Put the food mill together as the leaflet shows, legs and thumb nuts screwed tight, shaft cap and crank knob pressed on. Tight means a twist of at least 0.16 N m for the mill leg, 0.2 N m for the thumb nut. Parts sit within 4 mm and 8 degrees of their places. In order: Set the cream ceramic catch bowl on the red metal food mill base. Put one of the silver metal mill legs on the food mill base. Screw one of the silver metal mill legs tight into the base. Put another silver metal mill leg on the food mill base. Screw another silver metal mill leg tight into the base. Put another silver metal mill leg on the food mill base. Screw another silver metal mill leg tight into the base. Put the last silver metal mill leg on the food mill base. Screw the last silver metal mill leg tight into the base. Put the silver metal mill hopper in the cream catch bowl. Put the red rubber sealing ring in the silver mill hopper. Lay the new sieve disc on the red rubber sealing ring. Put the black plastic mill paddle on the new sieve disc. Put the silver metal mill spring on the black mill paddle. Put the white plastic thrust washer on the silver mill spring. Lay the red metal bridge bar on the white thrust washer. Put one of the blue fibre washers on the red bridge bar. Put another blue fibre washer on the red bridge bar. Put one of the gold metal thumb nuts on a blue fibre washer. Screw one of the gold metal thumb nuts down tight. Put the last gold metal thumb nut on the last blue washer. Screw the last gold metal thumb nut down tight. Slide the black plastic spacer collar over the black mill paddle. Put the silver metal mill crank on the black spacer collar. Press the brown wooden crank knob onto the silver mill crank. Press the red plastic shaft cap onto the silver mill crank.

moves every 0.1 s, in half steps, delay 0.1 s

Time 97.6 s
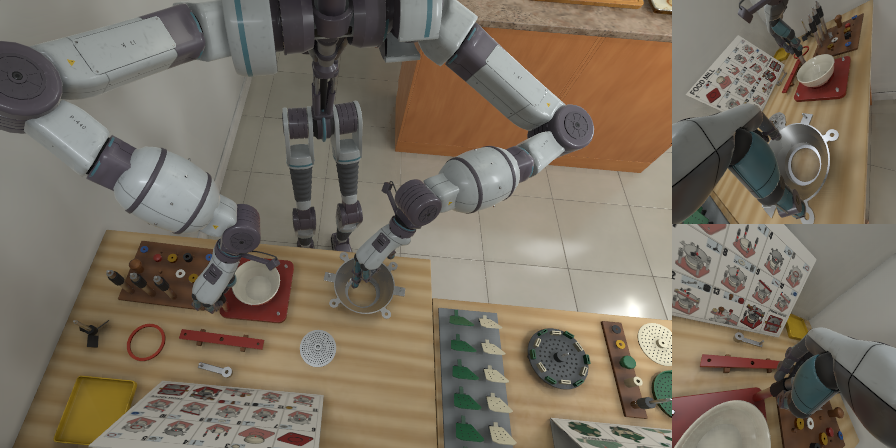C560 R433746334488599511434500425016t515538653i535573654m509576654e377617374 L531746354511599495579495561069t522503653i522382656m508446593e647690421

R500500500500500500500t501500500i500501500m500501500 L382484499503522503500t500489500i500506498e427516416
Rt501498500i500502500m500502500 L380486500503522503500t500489500i500507499e422514418
Rt502495500i500508500m500507500 L381490503502520505500t500489500i500508500e418516423
R500498500t505494500i499510500m500508500 L379494507500520504500t500489500i500510500e414520428
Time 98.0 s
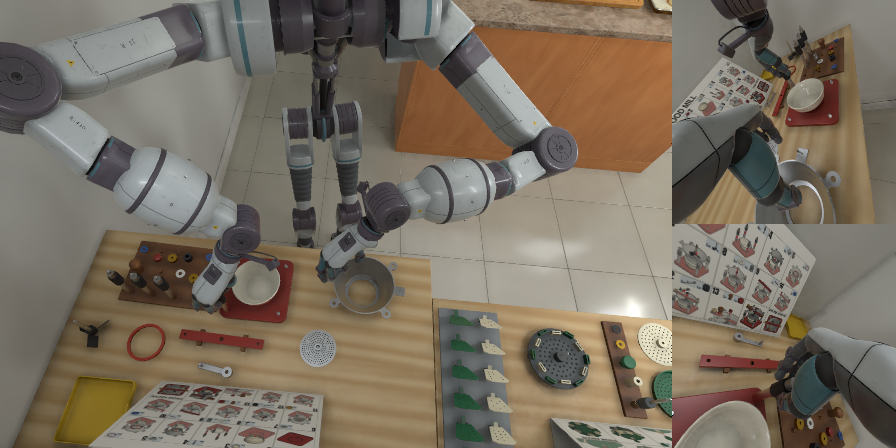C560 R433746334487599511434500425020t515536653i535575654m509578654e377616374 L507743354508600496587495549051t522490653i522390654m508446593e632693405

R498474499t505496500m500505500 L381498509500520504500t500490500i500510500e412520434
R497442497t503499500m500501500 L381498509502522505500t500491500i500511500
R486416486501500496500t502501501i499501501 L382502512502522505500t500492500i500511500
R472408474505502493500 L381504514503522503500t500494500i501511500
